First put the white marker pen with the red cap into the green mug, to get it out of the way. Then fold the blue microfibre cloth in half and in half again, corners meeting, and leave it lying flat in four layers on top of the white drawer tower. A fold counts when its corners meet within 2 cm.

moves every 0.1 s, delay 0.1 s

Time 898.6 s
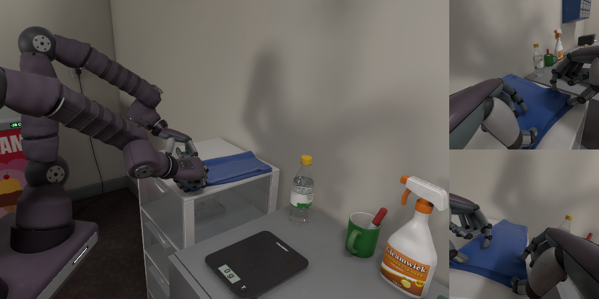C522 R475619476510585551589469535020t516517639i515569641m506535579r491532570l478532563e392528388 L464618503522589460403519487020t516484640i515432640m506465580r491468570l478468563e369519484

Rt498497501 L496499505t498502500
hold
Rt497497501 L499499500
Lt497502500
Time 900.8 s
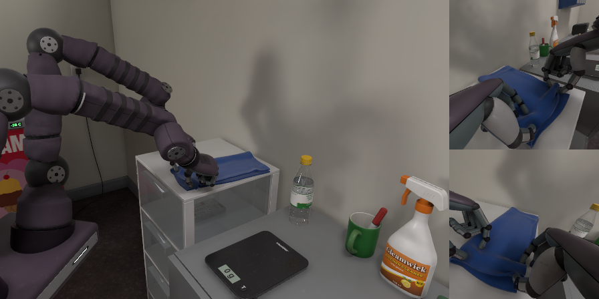C522 R478620479482591538587497548003t516528638i516556637m506535578r491532569l478532562e396534400 L463620505505591458400503494002t516472638i516445637m506465578r491468568l478468562e373520487

R504499501i502476488m500500496r500501496l500501497 L504499499i502524489m500500496r500499496l500499497
R503499501t503527490i503475488m500500496l500501497 L504499499t501474489i501524488m500500496l500499497
R503499502t503529489i503474487m500500496r500501497l500501497 L505499499t501471488i502526486m500500496r500499497l500499497
R503499502t503530488i503472485m500500496r500501497l500501497 L505500499t502470487i503527485m500500496r500499497l500499497
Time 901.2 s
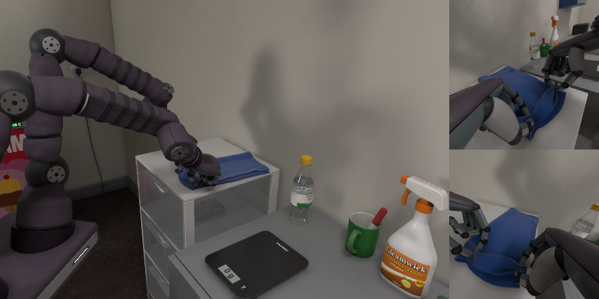C522 R480620480482591538588497548000t516532637i517551637m507535572r491533563l478533557e397535400 L465620505505591458400503493000t517466638i518450637m506465573r491467563l478467557e374521488

R503500502t504532487i505471484m500500496r500501497l500501497 L504500499i503528485m500500496r500499497l500499497
R502500501m500501497r500501497l500501497 Lt503469487m500499497r500499497l500499497
Ri505470484r500501497 Lt503468486i505529484m500499497
Rt504533486i505470483m500502498r500502498l499501498 Lt503467486m500498498r500498498l499499498
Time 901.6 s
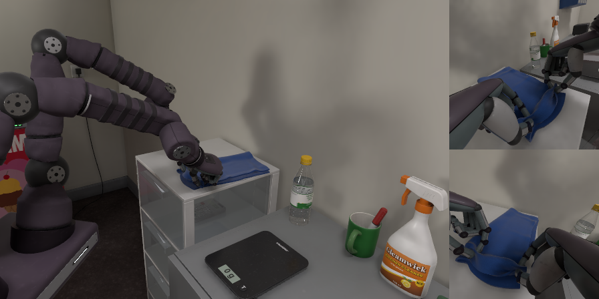C522 R481620481482591538587497548000t515532638i516550638m507535568r491535560l478534554e398536401 L466620505505591458400503494000t516467638i516450637m507464568r491466560l478466554e375521489

Rt504534486 Li505529484l499499499
R499498499t504535485i505469482 L499498499
R499492500500500501500i505469482m500501500 L500492499500501501500t503466485i505530483l500499500
R500484500499499501500 L500485499500501502500
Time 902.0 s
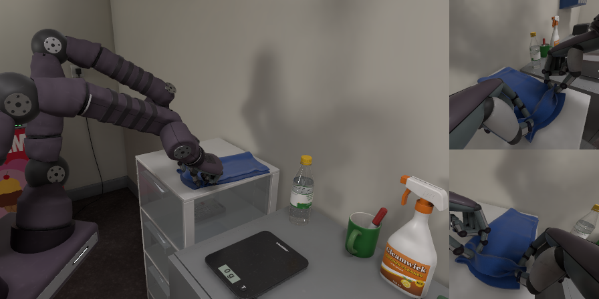C522 R481620481482591538588497548000t515532639i516550639m507537566r491536558l477535552e398536401 L466620505505591458400503494000t516467639i516451638m507462566r491464558l477465552e375521489

R500479500499499502500 L500479499500501502500
R499478499499499502500t504536484 L499478499500501502500i505530482
R499485499i505469481 L499484499t503465484
R499492499
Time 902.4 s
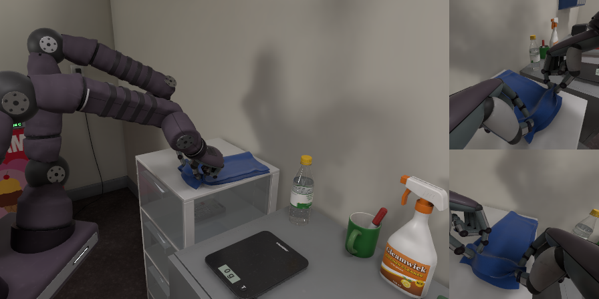C522 R481613481479591537587500549000t515532639i516549639m507538566r491537558l477535552e397536401 L467613505503591458400500495000t516467639i516451638m507462566r491464558l477464552e373520487

Ri505468481
R499499499500499500500
hold
hold
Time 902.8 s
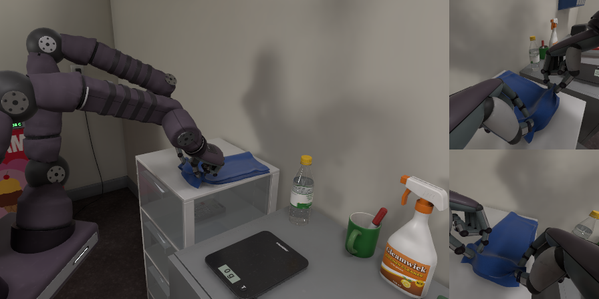C522 R481613481479591537587500550000t515532639i516549639m507538566r491537558l477535552e397535401 L467613505502591458400500495000t516467639i516451638m507462566r491464558l477464552e373520486

hold
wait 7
R497491499 L497491499
R495481499 L496481499
R493468499 L493468499
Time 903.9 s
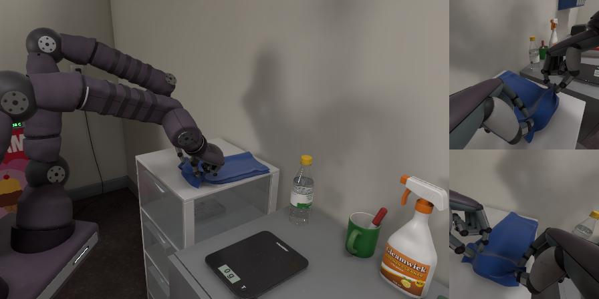C522 R481611481479591536587500550000t515532639i516549639m507538566r491537558l477535552e397535401 L466611505502591458400500495000t516467639i516451638m507462566r491464558l477464552e373520486

R491460499 L491460499
R490454499 L490455499e488496480
R489452499 L489453499e489496480
R489452499 L489453498e490497482
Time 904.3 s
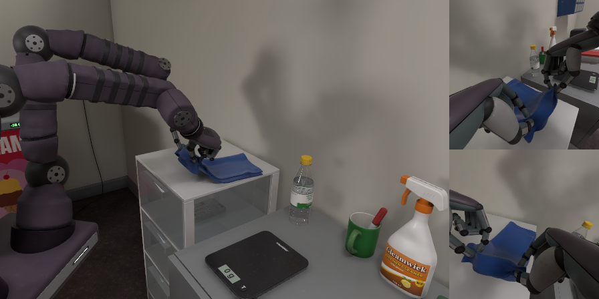C522 R479600481479591537587500550000t515532639i516549639m507538566r491537558l477535552e392532399 L464600505503591458400500495000t516467639i516451638m507462566r491464558l477464552e368519480

R490455499 L490454499e491498485
R492462499 L492462499
R494472498 L493472499
R496484499 L496484498
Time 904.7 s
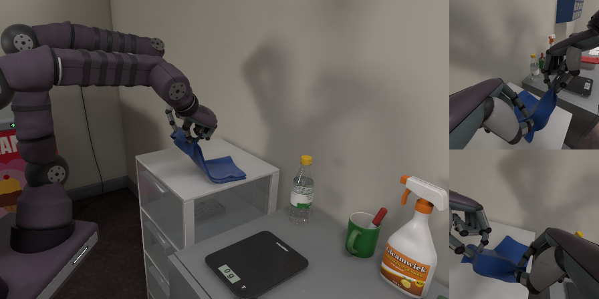C522 R475583481479591537587500550000t515532639i516549639m507538566r491537558l477535552e388529398 L461583505502591458400500495000t516467639i516451638m507462566r491464558l477464552e364518474

hold
L499498499
hold
hold
hold
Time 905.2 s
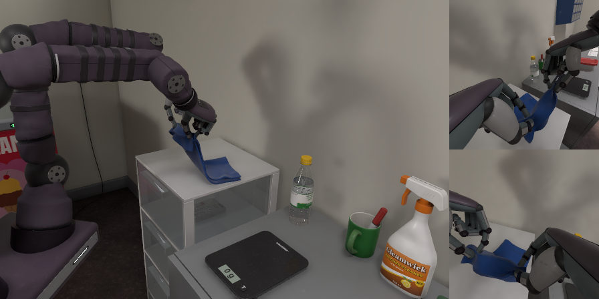C522 R475580481479591536587500550000t515532639i516549639m507538566r491537558l477535552e387529397 L460581505502591458400500495000t516467639i516451638m507462566r491464558l477464552e364518473

hold
R498499499
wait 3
R503505501500502500500 L505503502500502500500
R506512504500505500500 L512509506500504500500
R511522508500508500500 L523518512500506500500
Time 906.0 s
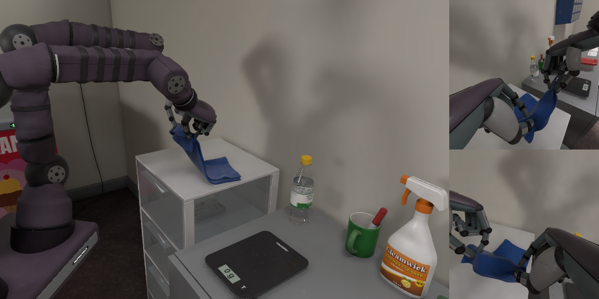C522 R475581481479591537587500549000t515532639i516549639m507538566r491537558l477535552e387529398 L461581505502591458400500496000t516467639i516451638m507462566r491464558l477464552e364518473

R514528510500509500500 L530524516500508500500
R515531509500509499500 L533528517500509500500
R513532508500507499500 L531531516500509500500
R510531506500505499500 L526531513500506500500
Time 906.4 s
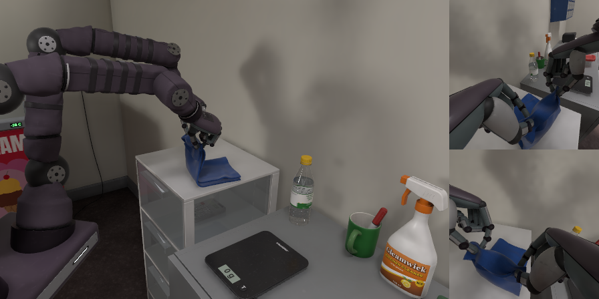C522 R480590484482591538591501541000t515532639i516549639m507538566r491537558l477535552e389532403 L470588510498591458400500505000t516467639i516451638m507462566r491464558l477464552e374520486

R508530505 L521530511
R507530504 L517529509
R506529504 L514530508
R505529503 L513532507
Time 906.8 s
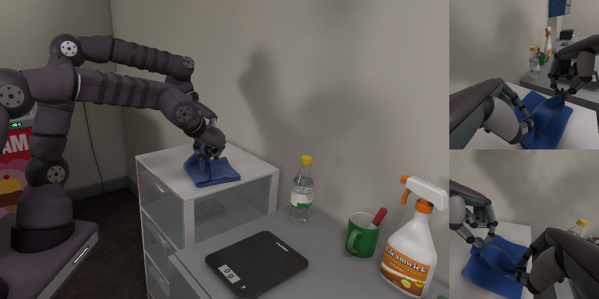C522 R484602487485591539593500537000t514532639i516549639m507538566r491537558l477535552e391535407 L479601515495590458401499510000t516467639i516451638m507462566r491464558l477464552e383524496

R504527503e508511510 L512531507
R503524503 L510527505
R503520502 L508521504
R501512500 L504513502
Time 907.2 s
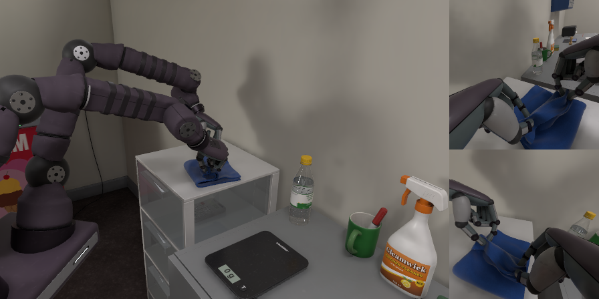C522 R486612488485591539593500537000t515532639i516549639m507538566r491537558l477535552e394539410 L484612517495590457400499510000t516467639i516451638m507462566r491464558l477464552e388528502

R500505499
hold
R499499499
hold
hold
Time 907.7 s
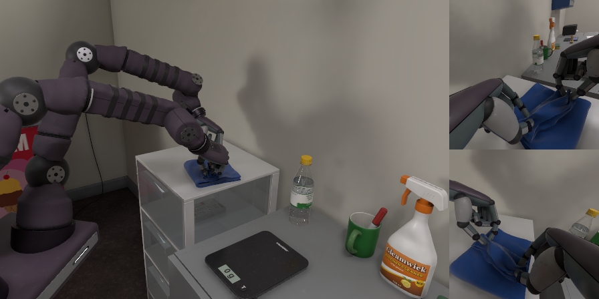C522 R486614488485591539593500537000t515532639i516549639m507538566r491537558l477535552e395540411 L485614518495590458400499510000t516467639i516451638m507462566r491464558l477464552e390529504

hold
R495490497 L495490497
R490481495 L491481494
R484470492 L485470491
R480464490500500500500 L482464489
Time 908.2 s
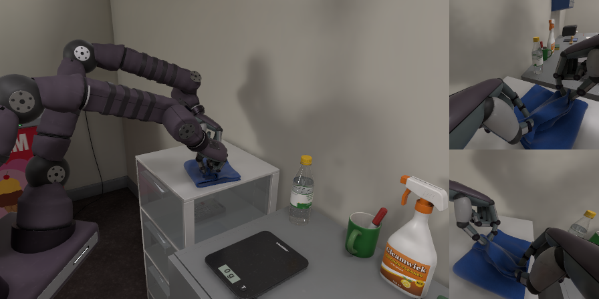C522 R485612488485591539593500537000t515532639i516549639m507538566r491537558l477535552e394539410 L484612517495590458400499510000t516467639i516451638m507462566r491464558l477464552e389528502

R479461490 L480462488
R479466490 L481466488
R485484493 L488483492500501500500i505531482
R494505497 L498503498
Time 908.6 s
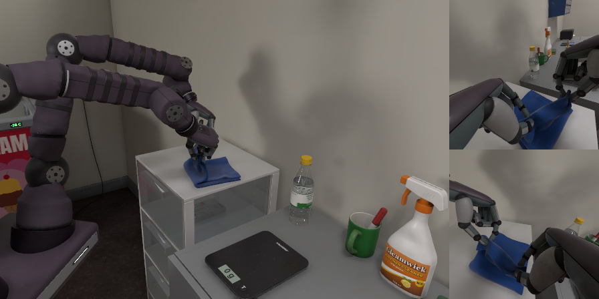C522 R478599484485591539593500536000t514532639i516549639m507538566r491537558l477535552e386532406 L477599513496591458400500510000t516467639i516451638m507462566r491464558l477464552e381524495

R503521501 L507520503
R509528504 L512527505
R512527505 L513527506t503464484
R514525506 L513525506
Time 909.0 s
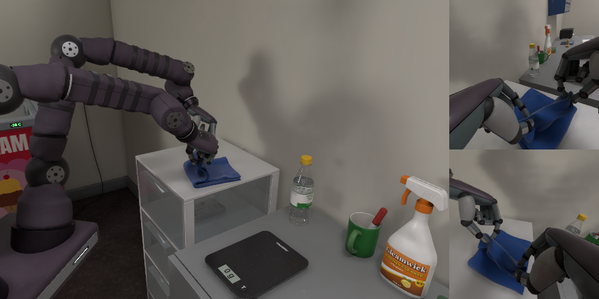C522 R479605485485591539593500536000t514532639i516549639m507538566r491537558l477535552e387533406 L479605514495590458401500510000t516467639i516451638m507462566r491464558l477464552e383525497

R513523506 L512523507
R512519505 L510520506
R508512503 L506513504
hold
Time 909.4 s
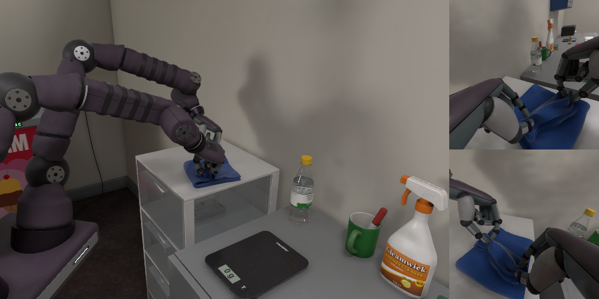C522 R484613487484591539593500537000t514532639i516549639m507538566r491537558l477535552e393537409 L484613516495590458401499511000t516467639i516451639m507462566r491464558l477464552e389528502

hold
hold
R499500499
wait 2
Rt504533486i504471483m500499501r500499501l500500501 Lt502467486i504528484m500500501r500500501l500501501
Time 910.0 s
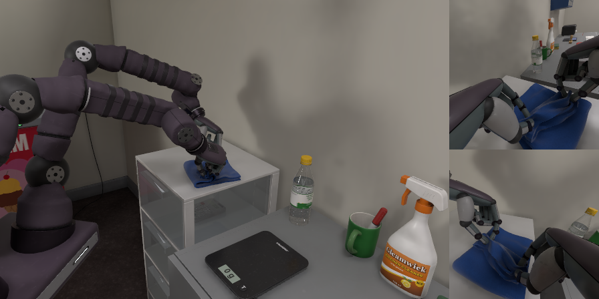C522 R485614487485591539593500537000t515532639i516549639m507538566r491537558l477535552e394539410 L484614517495591458401500510000t516467639i516451639m507462566r491464558l477464552e390529503

Rt502519494i502485493m500500502r500498505l501498505 Lt501482494i502515493m500500502r500502505l501502504
R499498499t501501500i500502500m500499507r500499508l501497507 Lt499500499i500498500m500501507r500504508l500502505
Rt500495501i498508502m500497511r500497510l501498506 Lt499506500i499492502m500502508r500502507l501503508
Rt501495500i499508501m500499506r500497508l500499506 Lt498507501i498492502r500501507l500502507
Rt501495500i499506501m500500503 Lt498507501i498493502m500500503r500501505
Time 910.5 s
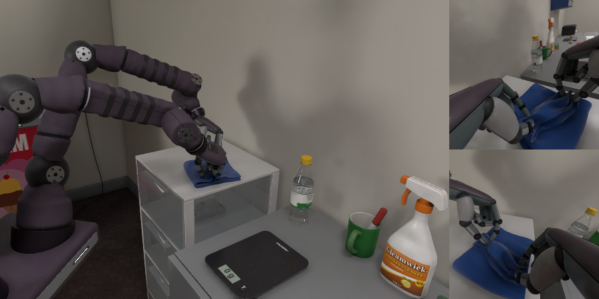C522 R485614487485591539593500536000t515530639i516552640m507537570r491535564l478533557e394538410 L484614517495591458401500510000t516468639i516449639m507463570r491467564l477466556e390529503

Rt500498500m500500503 Li500498500m500500503
Ri499502500m500499504 Lt499503500i500501500
Rt500496500i500507500m499500503 L499498499t499508500i500496500m500500503
R499498499t500496500i500507500m499500502 L499497499t499508500i500496500m500500503
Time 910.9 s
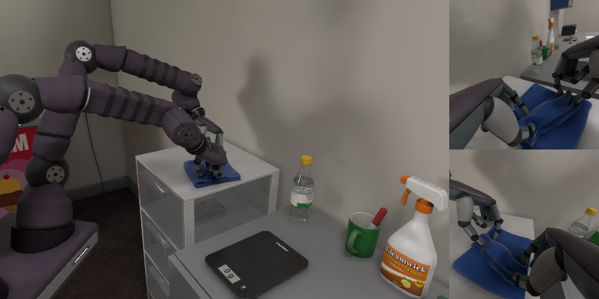C522 R485614487485591539593500537007t515526640i515560641m507535578r491532570l478532562e394538410 L484614517495591458401500510006t515475640i515441641m507465576r491468570l477468562e390529503

R499492499i500504500 L499491500t500507500
R499483499i500499500m500500501 L499484500m500501502
R495475499501501499500t500505500i500495499 L496476497500499499500t501495500i500504499
R488471497502502497500t501515497i502486496m500500497r500501497l500500498 L490471493500497498500t501486498i501512496m500500498r500499498l500500498
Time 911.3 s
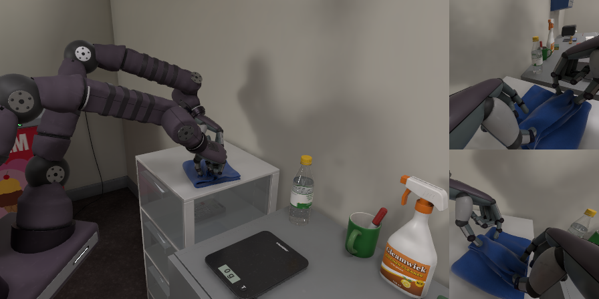C522 R485612487485591539593500536013t515522640i515565641m506535580r491532570l478532562e394538409 L484612517495591458401500510016t514483640i515438641m507465579r491468570l477468562e389528503

R475475495503504492500t502526492i503475490m500500496r500500496l500500497 L479474487500495497500t500493500i500505500m500499500r500499500l501500500
R463486492505506487500t503534486i504468483m500500496r500500496 L468484480500493496500t500496500i500502501m500500501r500500501l500500501
R458496492506507486500t499495503i498506504m500500503r500500503l500499502 L465495478500492496500t500499501i499500502
R463501491505506487500i498507505r500500504 L470500480500493496500t500497500i500504500
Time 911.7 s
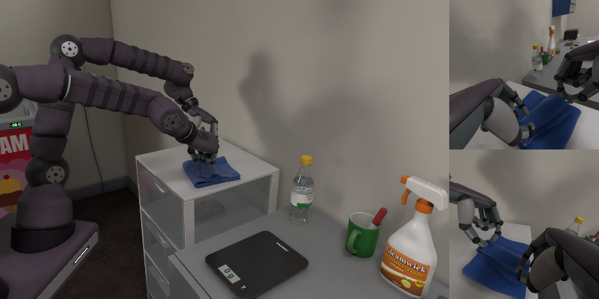C522 R478604486493590543594491532000t516539636i517549635m506535576r491532566l478532560e383532407 L479604514500591458400503505004t515474639i515444640m507465579r491467570l478468562e381524495

R475507494504505491500i498506505l500500503 L480505487500495497500t500496500e486493480
R488516497t500497501i500499501 L490512493t500496499i500505498m500500499r500500499l500500499
R499524500t501507498i501493497m500501499r500500499l500501500 L497519498t501487497i502513495m500500497r500499497l500500497
R506530502t502517495i502484493m500500496r500500496l500500497 L504523501t500497499i500503499m500499500r500500499l500500499
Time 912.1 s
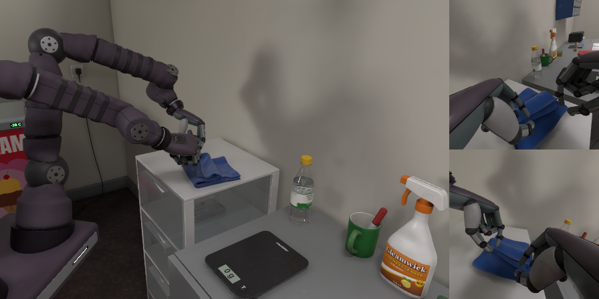C522 R469606485508588548594478526000t515532639i515555641m506535580r491532570l478532563e369528407 L471605508507591458400507498000t515470639i515448640m507465580r491468570l478468563e374520487

R511526504t500503499i500498499m500501500r500500499l500500499 L509520503t501491498i501508497m500499498r500500498l500500498
R516517507t500506498i500494498m500500498r500501498l500500498 L514514505t500499500i500499501m500500501r500501501l500500501
R521507510t501512496i502487495m500500496r500501497l500501497 L518507508t499503501i499495502m500500501r500500502l500500502
R524502511t501511496i502488495m500500496 L520503509i499495502r500500502
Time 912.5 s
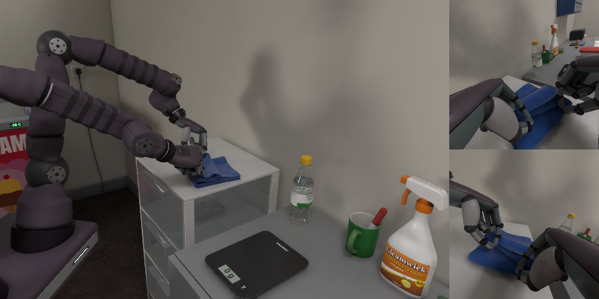C522 R473615486508588547594478525000t516538638i516550638m507535578r491532568l478532561e375531410 L473613510507590458400507498000t516464638i516453639m507465578r491468568l478468561e378522492

R525499511t499494502i499503503m500500503r500499503l500499503 L522500510
R525498511i499504502m500500503 L522499510
R524497511i499503502m500500503 L522498510
R524496511m500500502 L522497510
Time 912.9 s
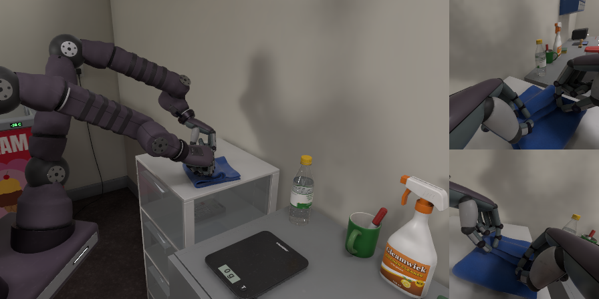C522 R482616490507588547594478526000t515534639i516550640m507535577r491532569l478531562e382535414 L481614513507590458400506498000t515468639i515448640m507465580r491468570l478468563e383525497

R524494511 L522495510
R524494510i499500500m500500502 L522494510
R520487509 L520492512
R515478505 L517490514
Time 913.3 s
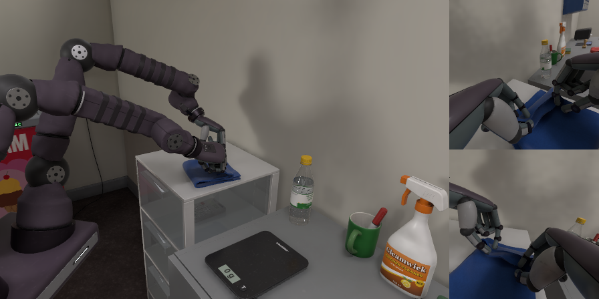C522 R491614494507588547594478526000t515532640i515552641m507535579r491532570l478531563e388540417 L489613517507590458400506498000t515468639i515448640m507465580r491468570l478468563e388528502

R506466499t500492500i500508500 L514486517
R497459490 L510483520
R489455481t500490500i500510500 L508480522
R483454474t501487500i500512500 L506479523
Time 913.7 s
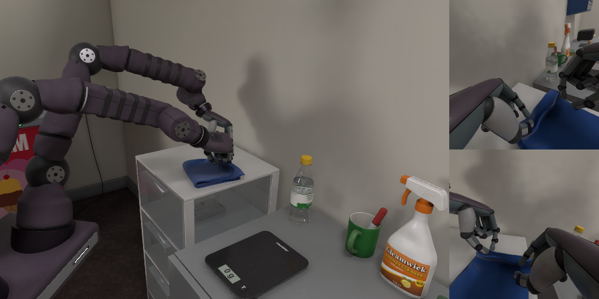C522 R494605495507588547594478525005t514527640i515558641m507535580r491532570l478531563e389540416 L495609523507590458400507498000t515468639i515448640m507465580r491468570l478468563e392531505

R483459473t501491500i500508500 L504479521
R486467478t500489500i500511500 L503482518
R491479486 L502487513
R495489493
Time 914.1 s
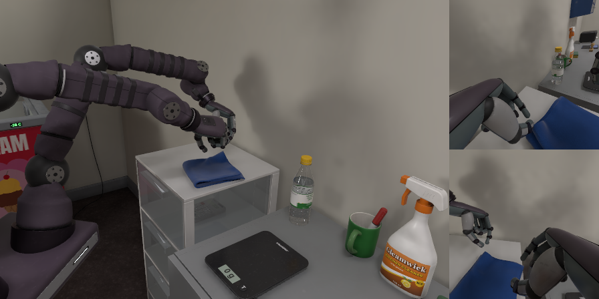C522 R489591487508588548594478525023t515514640i515569641m507535580r491532570l478531563e382532408 L497602530507590458400507498000t515468639i515448640m507465580r491468570l478468563e394533507

hold
hold
hold
L496503496501495500500
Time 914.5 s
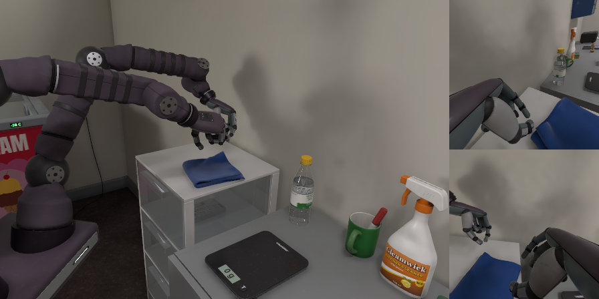C522 R488588485508588547594478525030t515510640i515575641m507535580r491532570l478531563e381531406 L498601532507590458400507498000t515468639i515448640m507465580r491468570l478468563e395533508

L494508493502491500500
L490513488503485501500
L489516486503482501500
L489518486503482500500
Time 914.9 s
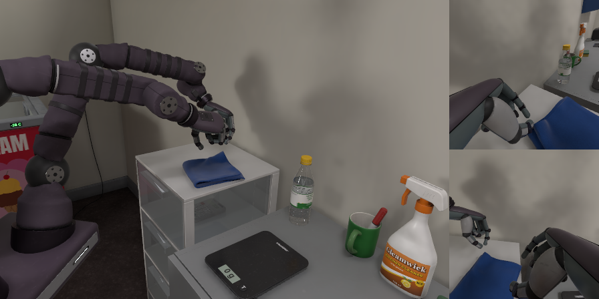C522 R488588485508588547594478526030t515510640i515575641m507535580r491532570l478531563e381531406 L496604530511591461401506486000t515468639i515448640m507465580r491468570l478468563e392530505

L490519490503484500500
R499499499 L494520495502490500500
L497521498501495500500
L499521501
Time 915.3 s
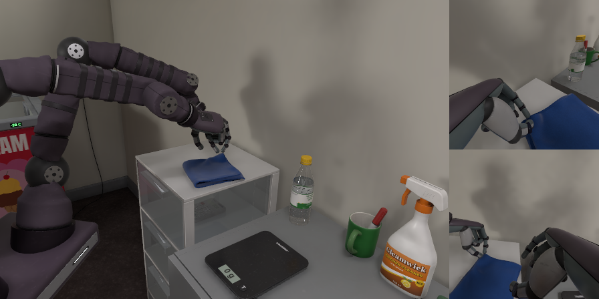C522 R488588485508588547594478526030t515510640i515575641m507535580r491532570l478531563e381531406 L494610527517592465405507470000t515468639i515448640m507465580r491468570l478468563e386526499

L499519503
L499512502
hold
L498501501
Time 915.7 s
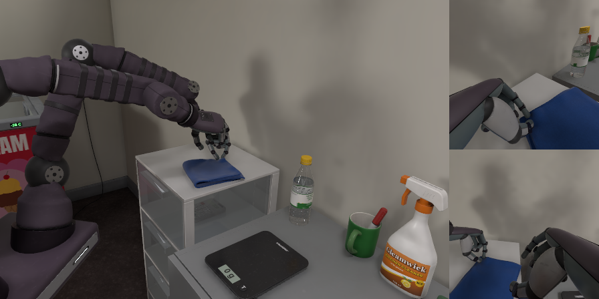C522 R488588485508588547594478525030t515510640i515575641m507535580r491532570l478531563e381531406 L494617528517592466405507469000t515468639i515448640m507465580r491468570l478468563e388528501

L497499503
L496499505
L496499506
hold
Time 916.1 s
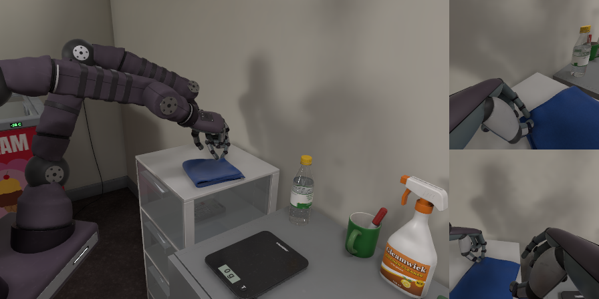C522 R488588485508588547594478525030t515510640i515575641m507535580r491532570l478531563e381531406 L493618530518592466405507469000t515468639i515448640m507465580r491468570l478468563e388528502

L498498502t500501501
L499491500
L499482500
L498471500
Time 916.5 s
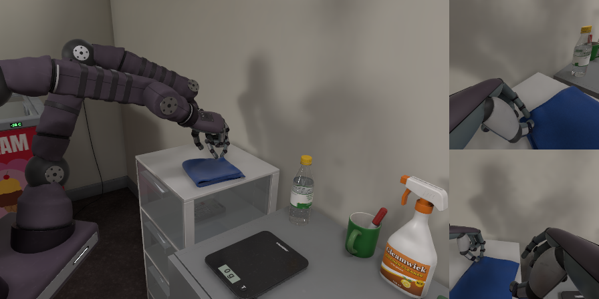C522 R488588485508588547594478525030t515510640i515575641m507535580r491532570l478531563e381531406 L493616531517592466405506469000t515468640i515448640m507465580r491468570l478468563e388528502

L497464501500501500500t500505499i500494500
L496463504500506501500
L495464507499512502500
L493467511498517503500t500509500i500491500
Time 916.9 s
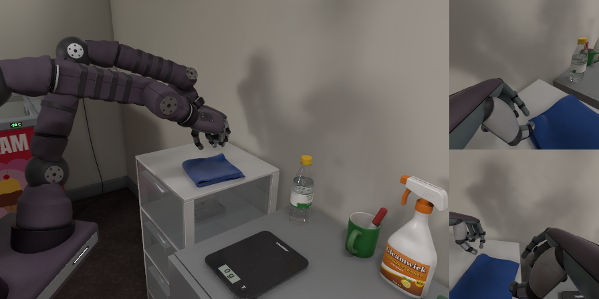C522 R488588485508588547594478526030t515510640i515575641m507535580r491532570l478531563e381531406 L492605532516592465404506473004t515473639i515443640m507465580r491468570l478468563e386526499

L492468513497519503500t500506500i500494500
L491469513496520503500t500513500i500488500
L491470513496520502500t500505500i500495500
L492475511497517502500t500510500i500490500
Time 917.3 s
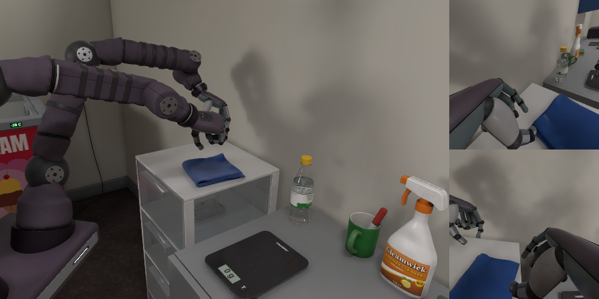C522 R488588485508588547594478525030t515510640i515575641m507535580r491532570l478531563e381531406 L489594536504592460400502495019t515483639i515433640m507465580r491468570l478468563e390529503

L493481508498513502500i500494500
L495489504
hold
hold
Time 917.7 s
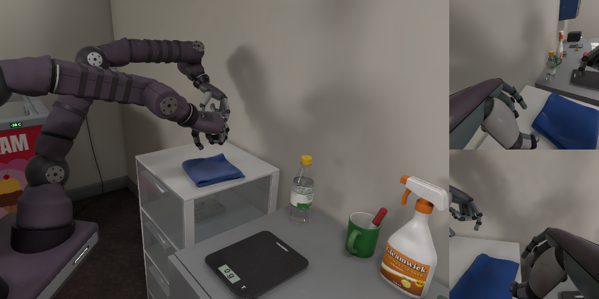C522 R488588485508588547594478525030t515510640i515575641m507535580r491532570l478531563e381531406 L487588539496591458400500509030t515490639i515426640m507465580r491468570l478468563e395533508

hold
hold
hold
hold
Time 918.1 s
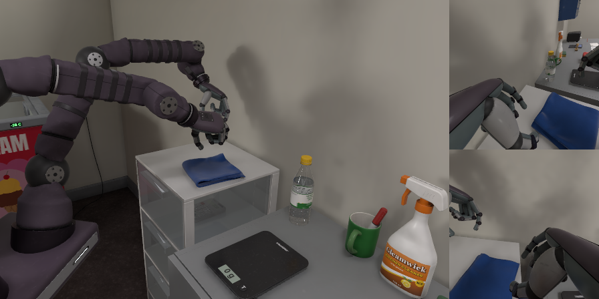C522 R488588485508588547594478526030t515510640i515575641m507535580r491532570l478531563e381531406 L487588539496591458400500509030t515490639i515426640m507465580r491468570l478468563e395533508

hold
hold
hold
hold
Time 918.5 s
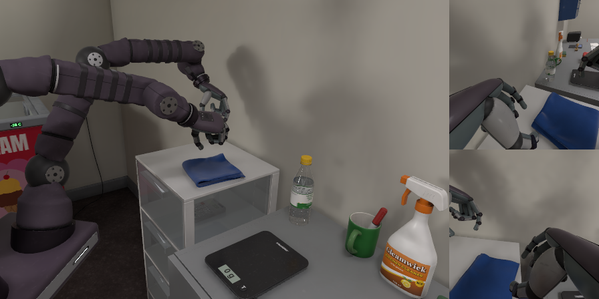C522 R488588485508588547594478526030t515510640i515575641m507535580r491532570l478531563e381531406 L487588539496591458400500509030t515490639i515426640m507465580r491468570l478468563e395533508

done
